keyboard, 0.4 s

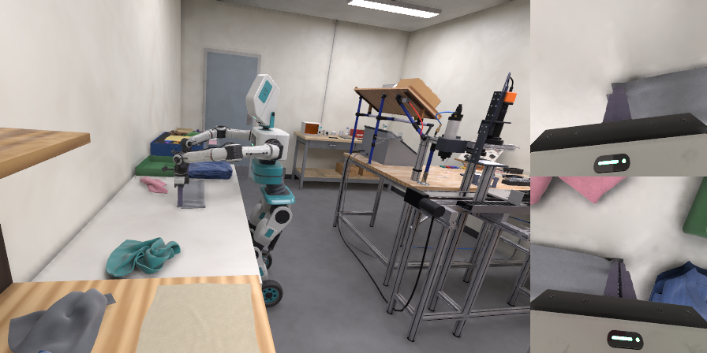R -495 608 1778, 1 100 1, -20 -1 98, 3. L -417 616 1379, -1 100 1, -17 -1 99, 0. Base. Camera 1455, 3 29 96, 100 -9 0

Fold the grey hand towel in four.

R> z21 L> a1 r2 w1 z32
